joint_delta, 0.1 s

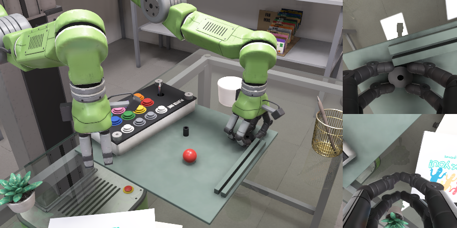R joints 9 -26 86 49 55 -144 91, 461 -262 113, -3 -2 -100, 73 -68 -1, 0, tips 18 -5 147, 18 6 147, -18 6 146, -18 -4 146. L joints -11 42 16 27 148 103 -131, 649 88 5, 0 0 -100, -34 -94 0, 17, tips 19 17 130, 18 -16 131, -18 -15 131, -18 17 131. Torso joints 664. Base. Camera 871 -600 551, -47 69 -55, 84 55 -2

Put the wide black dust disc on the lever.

Rt500510495i500486493m500487494r500513494 L501500500500500500500485t500498499i500506497m500505498r500493497 B500500500
